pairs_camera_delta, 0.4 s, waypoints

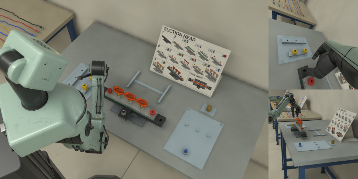R -199 -54 1477, 4 59 80, -20 -78 59, 24, tips 20 26 149, 20 87 150, 8 52 89, -13 48 79. Base. Camera 1326, -4 -59 -81

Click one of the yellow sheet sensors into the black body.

position x=-58 y=-10 z=+44 rotation rx=-0.5 ry=-15.0 rz=-20.2 grip=-1 thumb thumb_x=+0 thumb_y=+0 thumb_z=+0 index index_x=+0 index_y=+0 index_z=+0 middle middle_x=+0 middle_y=+0 middle_z=+0 ring ring_x=+0 ring_y=+0 ring_z=+0 | base forward=+0 left=+0 turn_left=+0.0
